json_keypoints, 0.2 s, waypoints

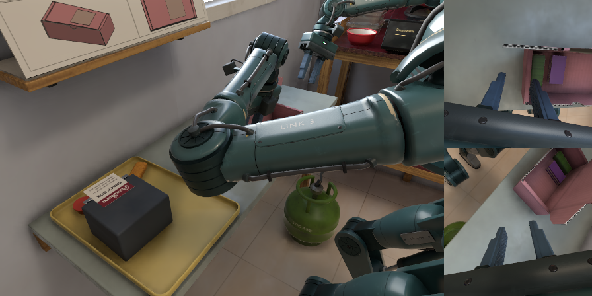R 448 -215 120, -3 53 -85, 47 76 46, 36. L 437 105 89, 24 -3 -97, -13 -99 0, 39. Base. Camera 68 621 475, 54 -61 -58, -76 -65 -2
{"right": {"points": [451.7, -278.6, 221.5, 434.9, -235.8, 107.2, 461.0, -193.8, 132.7]}, "left": {"points": [408.4, 108.3, 205.1, 433.0, 76.0, 88.4, 440.6, 134.3, 88.7]}, "base": [0.0, 0.0, 0.000]}

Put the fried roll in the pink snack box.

{"right": {"points": [451.7, -278.6, 221.5, 434.9, -235.9, 107.2, 461.0, -193.8, 132.6]}, "left": {"points": [409.4, 160.6, 202.3, 432.2, 127.0, 85.6, 446.3, 184.1, 86.7]}}
